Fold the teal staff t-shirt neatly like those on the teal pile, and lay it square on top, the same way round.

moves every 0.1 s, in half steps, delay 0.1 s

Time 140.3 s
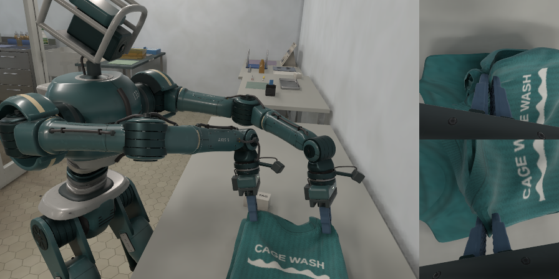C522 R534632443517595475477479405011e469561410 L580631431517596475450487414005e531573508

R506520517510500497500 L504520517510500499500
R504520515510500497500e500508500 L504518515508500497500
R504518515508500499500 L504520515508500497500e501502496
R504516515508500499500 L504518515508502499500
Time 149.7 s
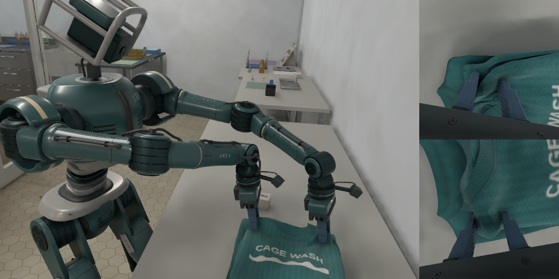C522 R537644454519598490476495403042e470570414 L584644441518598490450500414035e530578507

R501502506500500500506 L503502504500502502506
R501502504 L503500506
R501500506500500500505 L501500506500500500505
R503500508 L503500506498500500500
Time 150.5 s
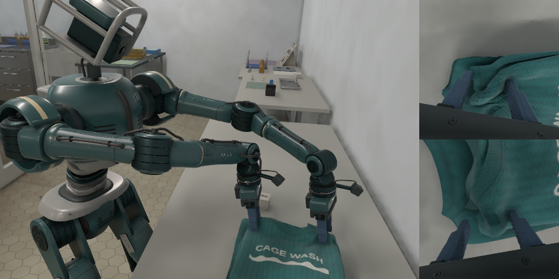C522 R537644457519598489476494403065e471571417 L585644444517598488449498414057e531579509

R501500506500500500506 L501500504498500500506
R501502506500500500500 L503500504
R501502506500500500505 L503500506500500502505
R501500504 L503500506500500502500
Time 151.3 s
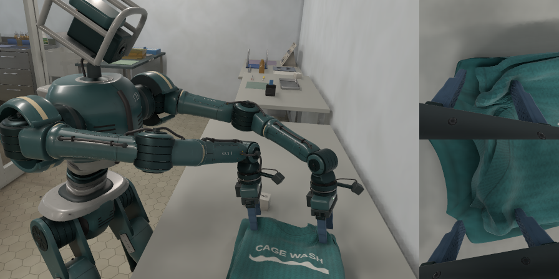C522 R538644459519598489476494403076e471572420 L586644445516598487449497414068e531579511

hold
R500488500 L500490500
R500476500498500500496 L500478500500500500496
R500470498 L498468500
R501470496500500500486 L496468499500500500491
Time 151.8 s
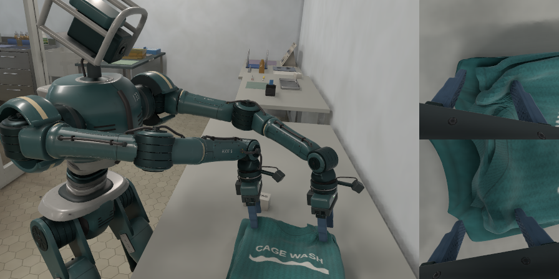C522 R538641459519598488476493403072e471570419 L586642445516598487449497414064e531577512

R499470490e497476490 L492470497
R500474488500500500486 L486476496500500500490e503480510
R500482486 L484482498
R500488486500500500486 L484490498500500500490
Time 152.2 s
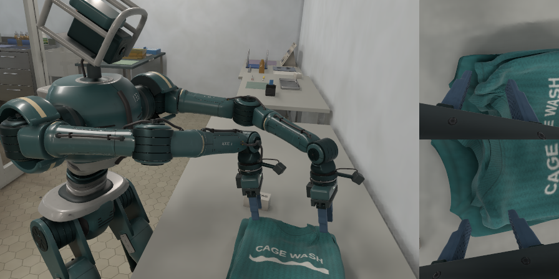C522 R538635457519597488476493403050e470565417 L584635445516598487449497414047e532573514

R500496486 L482496496
R500498486500500500494 L484498496500500500497
R499498490 L488500498
R499498494 L494500499
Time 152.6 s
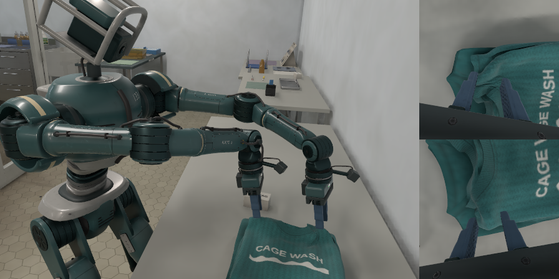C522 R538634454519597488476493403035e470565415 L580635444516598487449497414036e532573515

hold
hold
hold
R500504500500500502504 L496504499500504502500
R500510498500500502503 L494506501498508502505
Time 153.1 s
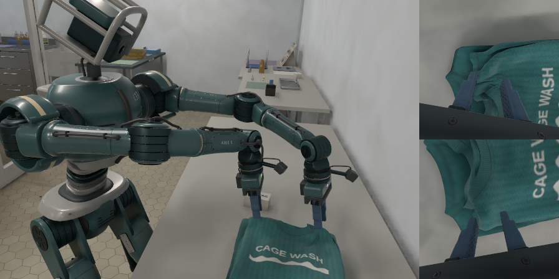C522 R538634453519598488476493403035e470565414 L580635444516598487448497414036e532573515

R500512498500498502500 L492508503498510502500
R500512498 L492510503497510504500
R498514498498498502500 L490512501497512504500
R498516498497498504504 L490512503497512504500
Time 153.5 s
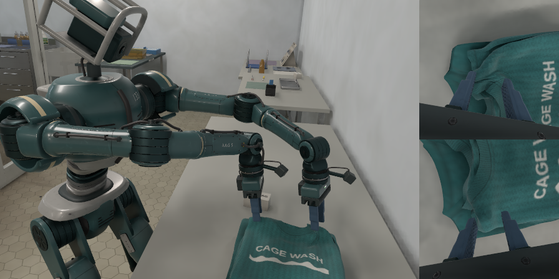C522 R538636453518598488477493403038e470566415 L578636444514598485443495418041e532574517

R498516498 L490512503497514506500
R498514498500498502500 L490512503497514506500
R499514496500498502500 L490512501497512504500
R498514498 L490512501497512504505
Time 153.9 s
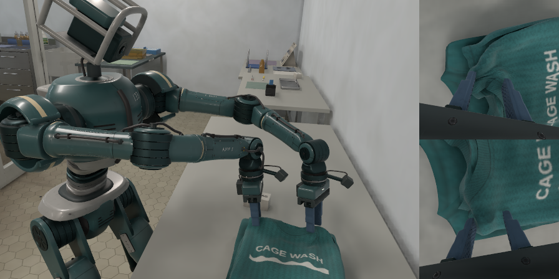C522 R537640452516598487479491403042e470569415 L576639445508598481435491425041e533576519

R498512498498500502500 L490510503499510504500
R500508498498498502505 L494506503500508502496
R500504500 L496502501
R500502500
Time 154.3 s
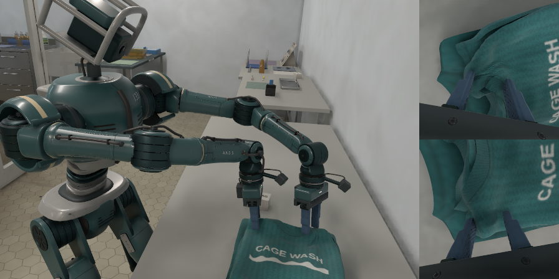C522 R537642452515598487480490403043e470570416 L574641445505598480430489429046e533577520

R500500500500500500497
hold
hold
hold
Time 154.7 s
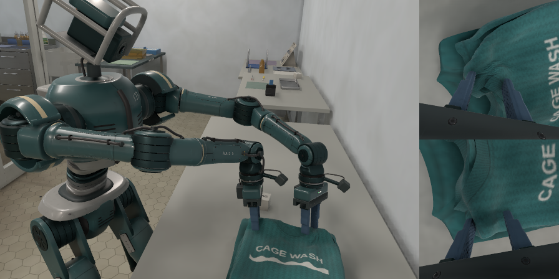C522 R537642452515598487480490403044e470570416 L574641445505598480430489430041e533577520

R500500500 L500502498
R500502500 L500504498
R500504498
R500506498 L500504500
R502506498 L500506500
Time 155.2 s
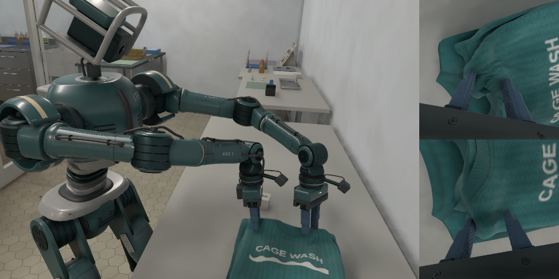C522 R537643452515598487480490403044e470570416 L574642445505598480430489430041e533578520

L500506498
R500504500 L500506498
R500506500
R500506500 L500504500
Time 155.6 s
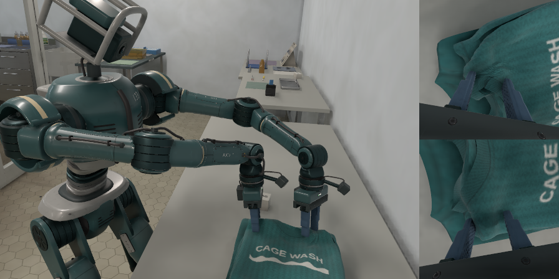C522 R537644452515598487480490403044e470571416 L574643445505598480430489430041e532578520

R500504500 L500506498
R500504500 L500506498
R500504500 L500504498
R500504500 L500504500
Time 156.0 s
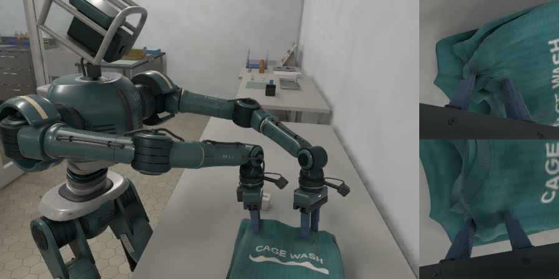C522 R537644452515598487480490403044e470571417 L574644445505598480430489429041e532579519

R500504498 L500506500
R502506498
L502504498
R500504500 L500504498
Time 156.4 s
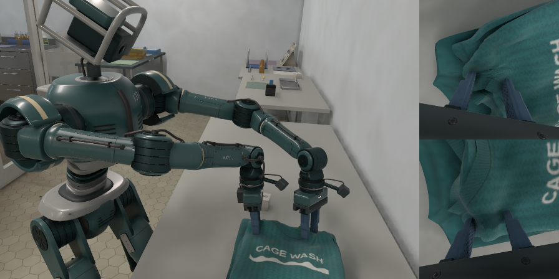C522 R537645452515598487480490403044e470572417 L574645445505598480430489429041e532579519

L500506498
hold
R500502500 L500504500
R500504500 L500504500
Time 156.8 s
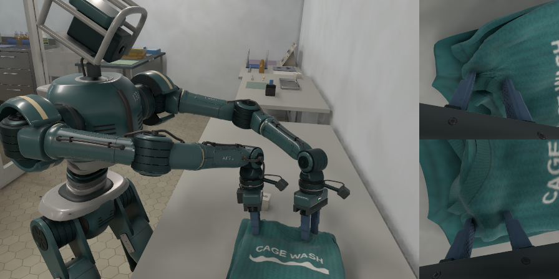C522 R537646452515598487480490403044e470572417 L574645444505598480430489430041e532580518

hold
hold
R502502500 L500504498
hold
R500504500
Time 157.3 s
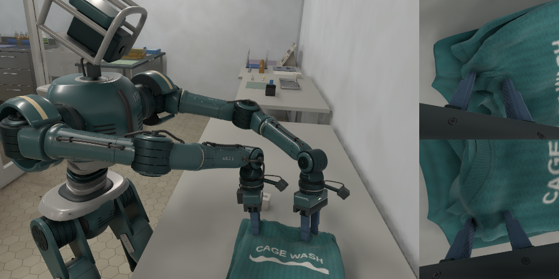C522 R538646452515598487480490403044e470573417 L574646444505598480430489430041e532580518

hold
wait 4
L500504500
hold
R500504498
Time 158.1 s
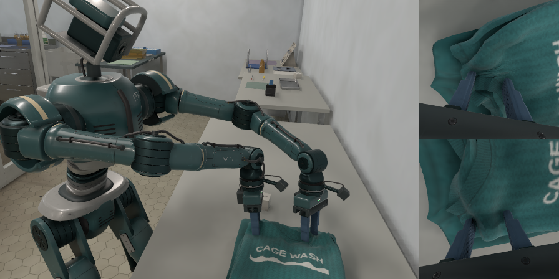C522 R538646452515598487480490403044e470573417 L574646444505598480430489430041e532580518

hold
L500504500
R502504500500500500504
R502504502
R501504504500500500508 L502504498
R501504504
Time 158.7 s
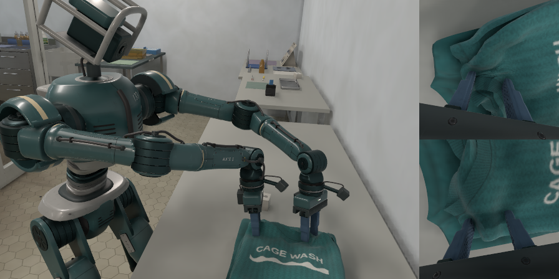C522 R538646452515598487480490403051e471573417 L574646444505598480430489430041e532580518

R501504504500500500503
R501502504 L500504500
R501502504500500500504
R501504504
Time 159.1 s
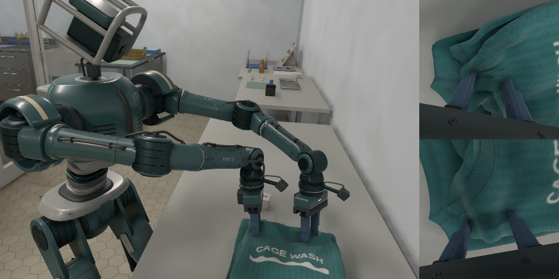C522 R538647453515598487480490403055e471573418 L574646444505598480430489430041e532580518

R501504504500502500504
R501504504
R501504504500500500504
R501502504
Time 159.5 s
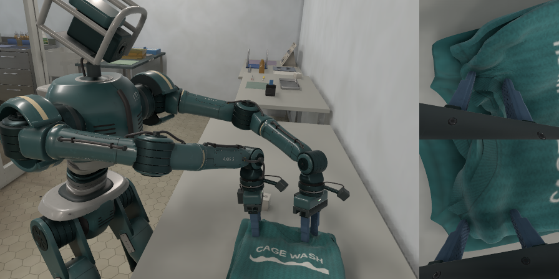C522 R538647454515598486479490403063e471574419 L574646444505598480430489430041e532580518

R501502504500500500504 L500506500
R501504504
R501504504500500502504 L500504500
R501504504
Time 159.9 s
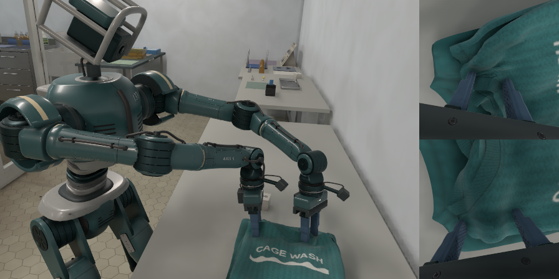C522 R538647454515598486479490403071e471574420 L574646444505598480430489430041e532580518

R501504504500500500504
R501504504
R501506506500500500504
R501504506
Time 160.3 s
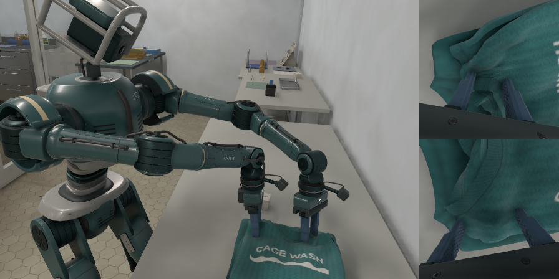C522 R539647455515598486479489403081e471574421 L574646444505598480430489430042e532580518

R501504506 L502506500500500502505
L504506501
L504506503500500500509
L505506505
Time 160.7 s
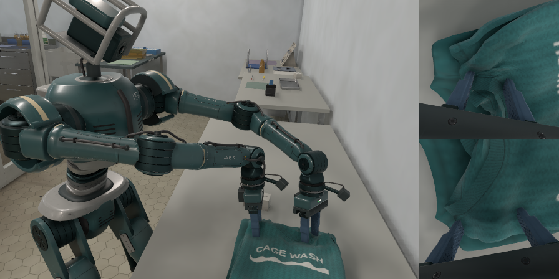C522 R539647456514598486479489403082e471575422 L574647444504598480430489430046e532580518

L505506507500500500505
L505506507
L505504505500500500505
L505506505
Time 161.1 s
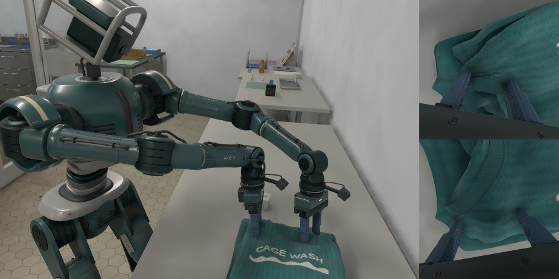C522 R539647456514598486479489403082e471575422 L575647445505598480430489430055e532581518

L505506505500500500504
L505504505
L505504505500500500505
L505506505
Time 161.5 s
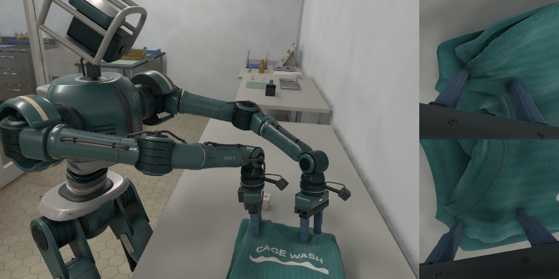C522 R539647456514598486479489403082e471575422 L576647446505598480430489430068e532581519

L506504503500500500504
L505504505
L505506505500500500505
L505506505
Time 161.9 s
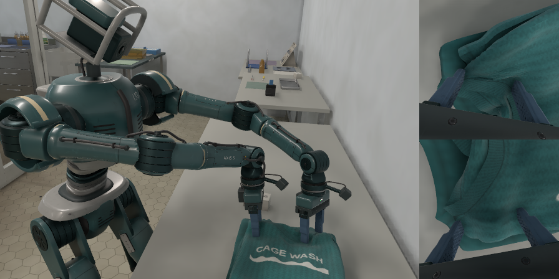C522 R539647456514598486479489403082e471575422 L576647446505598480430489430076e532581519

L507506505500500502505
L507506507
L505506507500500500505
L505508507
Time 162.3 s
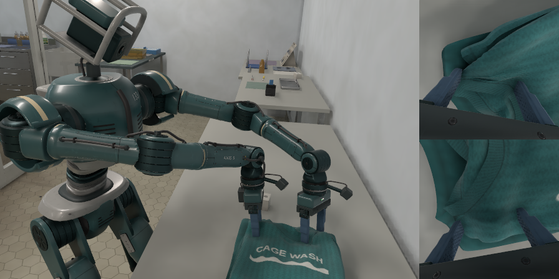C522 R539647456515598486479489403082e471575422 L577647447504598480430488430081e532581519

L505506505
L505506505
hold
hold
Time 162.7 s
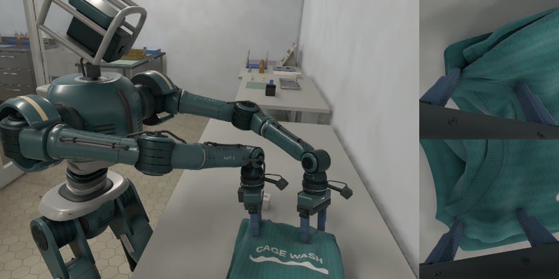C522 R539647456515598486479489403082e471575422 L578647447505598480429489430086e532581519

hold
R500496502 L502498502
R500488502 L502488502
R502480500 L502478500
R500472498 L500472498
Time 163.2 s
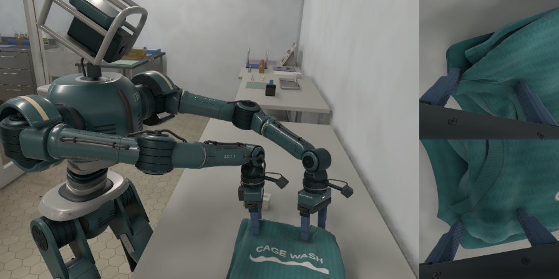C522 R539645456514598486479489403082e471573422 L578645448505598480430489430086e532580520

R498470498 L500470498500498500500
R498468498502500500505 L501468496500496500505
R497464496 L501464492502494500500
R491464491 L500464488502492500500
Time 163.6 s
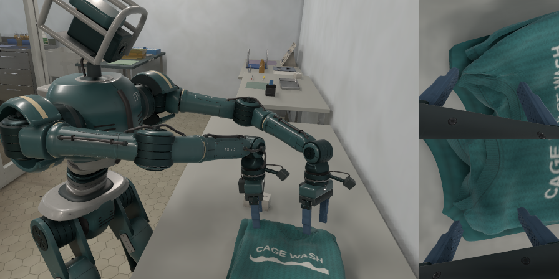C522 R538639456514598487479490403087e471570420 L578639447505598480431489428091e532578520

R487462490 L500462484502488500500
R485462488502502502504 L501462480502484500500
R483460488e491468475 L501460476504480501500
R480462485502502502503 L502460472504480501504
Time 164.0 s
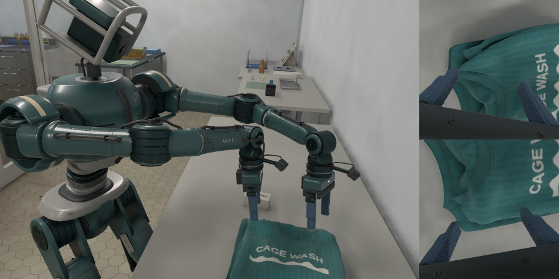C522 R535630453514598488479491403091e470564414 L578630443507598483440490420091e532573515

R480460483 L500460472504480501500
R482460484502502502503 L501460474504480499503
R484460486 L501462476504480499500e489472464
R483464488 L501464478502482500500
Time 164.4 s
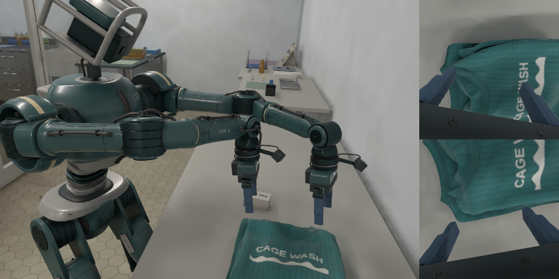C522 R531622450513599489478492403097e468559409 L578622438509599486451493413098e531570508

R485466490502500502500 L502466482502484500500
R489466491502502502503 L502468486502488500500
R493468493 L502470488502490500500
R495472495 L499472490502494500505
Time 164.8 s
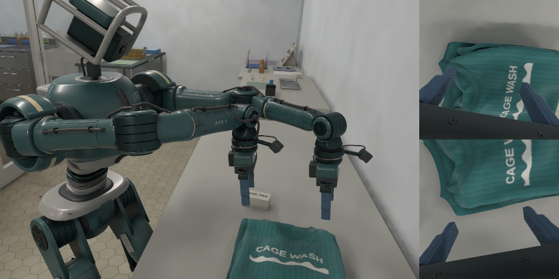C522 R528614448512599489477492403100e465554405 L579614434510599489462494408098e528564500

R496476497 L499476494500496500500
R498482498 L500480498500498500497
R498490500 L502488500
R500496500
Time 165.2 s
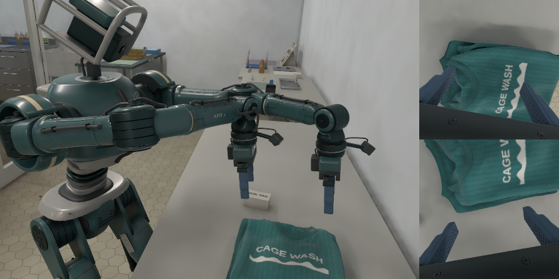C522 R528610447511599489477492403100e465552404 L579610433511599490464494407100e527563498

hold
hold
R500500500
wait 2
R500508502502500500500 L500508502
R502516502502500500495 L501516504500500498495
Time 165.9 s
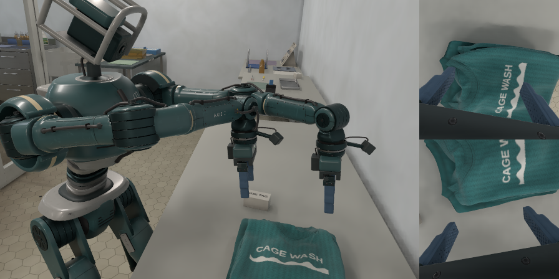C522 R528610447511599489477492403100e465552404 L579610433511599490464494407100e527562498

R505522507502500498500 L503520508502500498500
R509524511504500499489 L504522515504498499487
R512526516508500499500 L505526521506498497500
R517528520510500497487e505518507 L507530527507498495488
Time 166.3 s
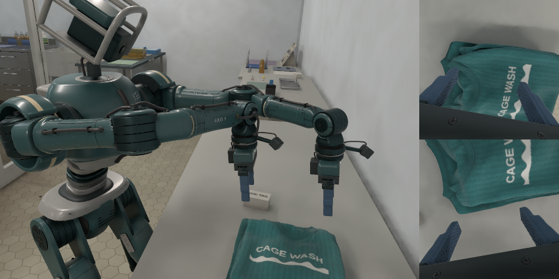C522 R529614449512599492477495403087e466556405 L579614435512599492464497407086e528565501

R520532529515498496500e509520511 L508530533509498495500
R522532533517498496481 L509530539511498495482
R525534538517500496500 L510532544513498496500e507504527
R529532538519500494480 L510534548513498494480
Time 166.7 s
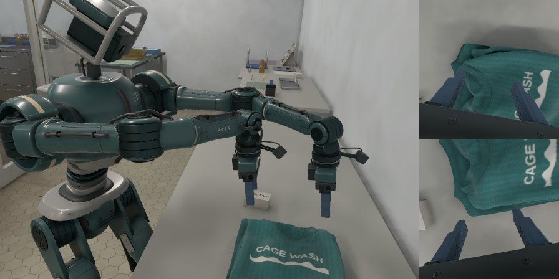C522 R533620454514599502478505403065e467560407 L581620442515599498465504406066e530567505

R527534540519500494500 L510536548513498494500
R525536538519500496485 L510538546513498494484
R526532532517500496500 L509534541511498493500
R523532527515500496494 L507532537509498495493
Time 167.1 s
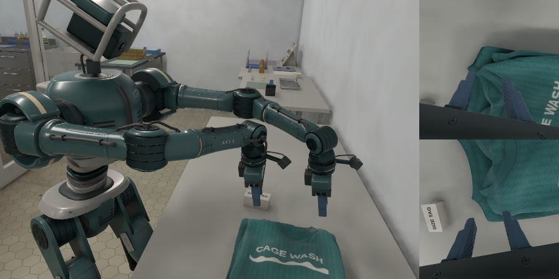C522 R539628463517597515478519404036e469567411 L583628452520598508467514407037e531568511

R517534522511498495500 L505532527506498497500
R510532515506498497500 L504532519506500497500
R505530507504500499500 L503530510
R502528502 L502528502
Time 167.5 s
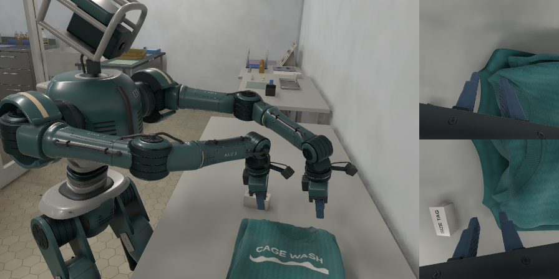C522 R543636468519595523479527406030e470575414 L584636458523596514468521408030e532572514

R500526500 L500526500
R500524500 L498524500
R500522500 L500520500
R500520500 L500518500
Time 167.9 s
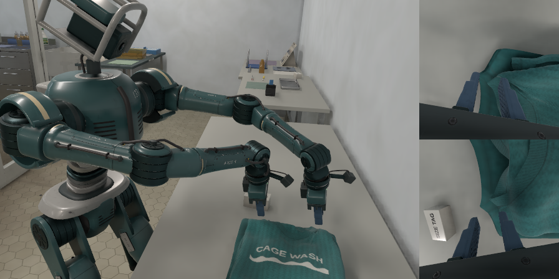C522 R543641468519595524479528406030e469578415 L584641458523596514468521408030e532575513

L500510500
hold
hold
R498500500 L500500500
R500502500 L500502500
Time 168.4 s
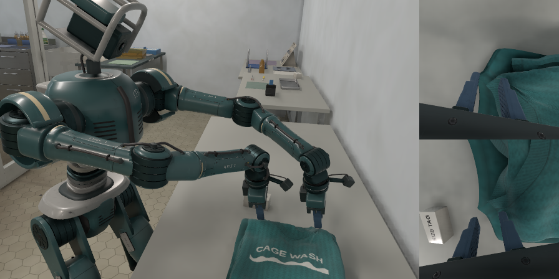C522 R543643468519595524479528406030e469579415 L584643458523596514468521408030e531575513

L500504500
R500504502 L502504500
R500504502 L502504500
hold
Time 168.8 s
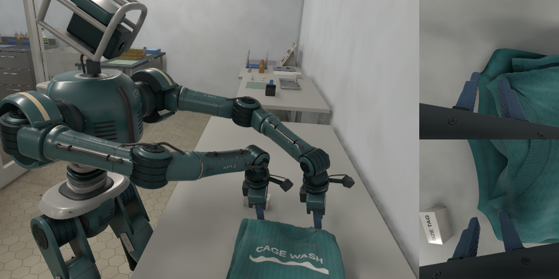C522 R543644468519595524479528406030e469579416 L585644459523596514468521407030e531576513

R502504500 L500504500
L500504500
R500504502 L502504500
R500504500 L502504500
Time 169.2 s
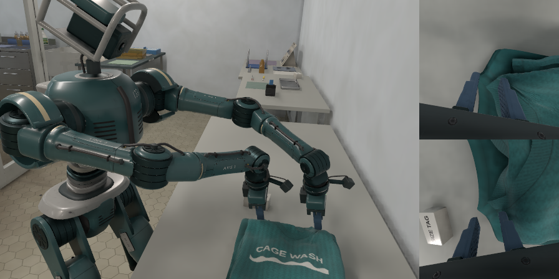C522 R543644468519595524479528406030e469579416 L585644458523596514468521408030e531576512

R500504500 L500504502
R502504500 L500504502
L502504502
R500502500 L502504500
